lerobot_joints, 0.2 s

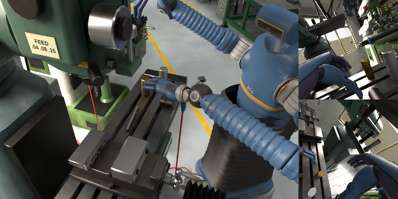R joints 124 30 -63 95 -96 113 -118, 626 -93 358, 0 0 -100, 100 0 0, 116, tips 15 -27 139, 23 111 142, 6 111 142, -11 111 137. L joints 118 58 -96 122 80 -26 52, 660 72 98, 16 -61 -78, -75 44 -50, 71, tips 15 2 143, 23 -84 143, 6 -84 142, -10 -85 137. Torso joints 275. Camera 907 831 733, -21 -74 -64, -96 27 0
{"right_j1.pos": 124.2, "right_j2.pos": 30.4, "right_j3.pos": -63.4, "right_j4.pos": 95.0, "right_j5.pos": -96.3, "right_j6.pos": 112.5, "right_j7.pos": -118.4, "right_grip.pos": 100, "right_thumb_x.pos": 15.0, "right_thumb_y.pos": -27.0, "right_thumb_z.pos": 138.7, "right_index_x.pos": 23.0, "right_index_y.pos": 110.7, "right_index_z.pos": 142.2, "right_middle_x.pos": 6.1, "right_middle_y.pos": 111.0, "right_middle_z.pos": 142.1, "right_ring_x.pos": -10.6, "right_ring_y.pos": 111.5, "right_ring_z.pos": 137.5, "left_j1.pos": 118.0, "left_j2.pos": 57.8, "left_j3.pos": -95.7, "left_j4.pos": 122.3, "left_j5.pos": 79.6, "left_j6.pos": -26.2, "left_j7.pos": 52.3, "left_grip.pos": 61, "left_thumb_x.pos": 15.1, "left_thumb_y.pos": 1.6, "left_thumb_z.pos": 142.6, "left_index_x.pos": 23.0, "left_index_y.pos": -83.7, "left_index_z.pos": 142.7, "left_middle_x.pos": 5.7, "left_middle_y.pos": -84.2, "left_middle_z.pos": 142.1, "left_ring_x.pos": -10.4, "left_ring_y.pos": -84.7, "left_ring_z.pos": 137.4, "t1.pos": 274.9}

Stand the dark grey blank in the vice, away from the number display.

{"right_j1.pos": 124.1, "right_j2.pos": 30.5, "right_j3.pos": -63.4, "right_j4.pos": 95.1, "right_j5.pos": -96.3, "right_j6.pos": 112.5, "right_j7.pos": -118.5, "right_grip.pos": 100, "right_thumb_x.pos": 15.0, "right_thumb_y.pos": -27.0, "right_thumb_z.pos": 138.7, "right_index_x.pos": 23.1, "right_index_y.pos": 110.7, "right_index_z.pos": 142.2, "right_middle_x.pos": 6.1, "right_middle_y.pos": 110.9, "right_middle_z.pos": 142.1, "right_ring_x.pos": -10.6, "right_ring_y.pos": 111.5, "right_ring_z.pos": 137.5, "left_j1.pos": 118.4, "left_j2.pos": 58.5, "left_j3.pos": -96.7, "left_j4.pos": 122.5, "left_j5.pos": 86.1, "left_j6.pos": -22.0, "left_j7.pos": 37.7, "left_grip.pos": 61, "left_thumb_x.pos": 15.2, "left_thumb_y.pos": 1.7, "left_thumb_z.pos": 142.6, "left_index_x.pos": 22.9, "left_index_y.pos": -83.7, "left_index_z.pos": 142.7, "left_middle_x.pos": 6.1, "left_middle_y.pos": -84.2, "left_middle_z.pos": 142.6, "left_ring_x.pos": -10.4, "left_ring_y.pos": -84.5, "left_ring_z.pos": 137.4, "t1.pos": 275.0}
